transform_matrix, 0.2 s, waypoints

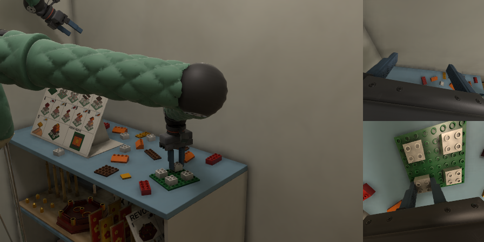R 616 -361 33, 0 0 -100, -97 22 0, 30. L 705 380 440, 75 -18 -64, -8 -98 18, 110. Base. Camera -312 -1281 643, 68 66 -32, 69 -72 -1
right matrix: -0.223 -0.975 -0.002 0.616 -0.975 0.223 0.002 -0.361 -0.002 0.003 -1.000 0.033; gripper: 0.030
left matrix: 0.656 -0.081 0.750 0.705 0.083 -0.981 -0.178 0.380 0.750 0.179 -0.637 0.440; gripper: 0.110
base: 0.000 0.000 0.000

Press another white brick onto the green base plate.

right matrix: -0.214 -0.977 -0.003 0.616 -0.977 0.214 0.003 -0.361 -0.003 0.004 -1.000 0.032; gripper: 0.000
